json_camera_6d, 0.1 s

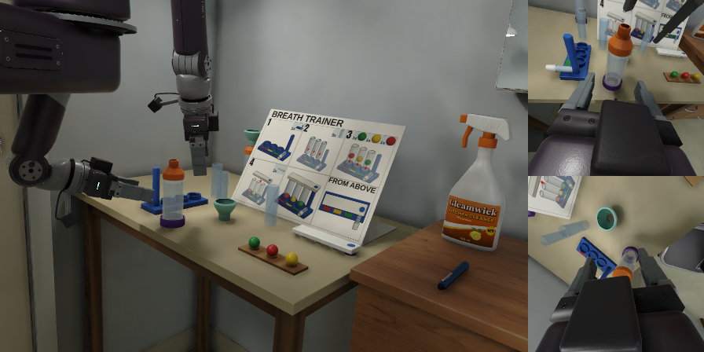R -144 -36 928, 0 85 52, 8 52 -85, 78. L -273 31 893, 72 22 66, 63 21 -75, 73. Base. Camera 344, 7 -97 -23
{"right": {"position": [-0.144, -0.036, 0.928], "rotation": [0.997, -0.041, 0.064, 0.076, 0.520, -0.851], "gripper": 0.078}, "left": {"position": [-0.273, 0.031, 0.893], "rotation": [0.301, -0.954, -0.016, 0.628, 0.211, -0.749], "gripper": 0.073}, "base": [0.000, 0.000, 0.000]}

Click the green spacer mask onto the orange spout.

{"right": {"position": [-0.128, -0.027, 0.937], "rotation": [0.940, -0.228, 0.252, 0.338, 0.549, -0.764], "gripper": 0.083}, "left": {"position": [-0.274, 0.031, 0.892], "rotation": [0.300, -0.954, -0.017, 0.629, 0.211, -0.749], "gripper": 0.073}, "base": [0.000, 0.000, 0.000]}
